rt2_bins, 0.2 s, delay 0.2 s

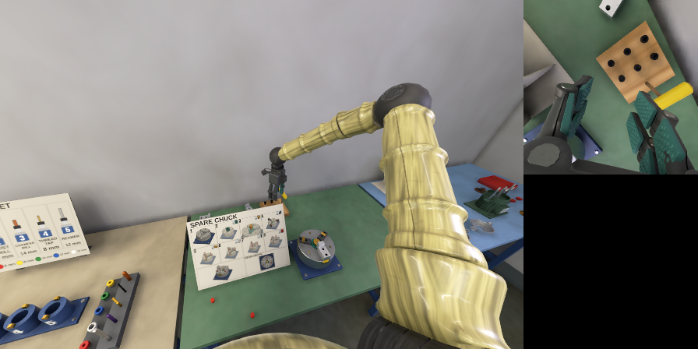R 775 -401 202, -1 1 -100, 52 -85 -1, 56. Base. Camera 132 -37 833, 76 -33 -57, -40 -92 0

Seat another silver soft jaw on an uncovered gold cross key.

0 146 168 128 129 128 152 129 128 128 128
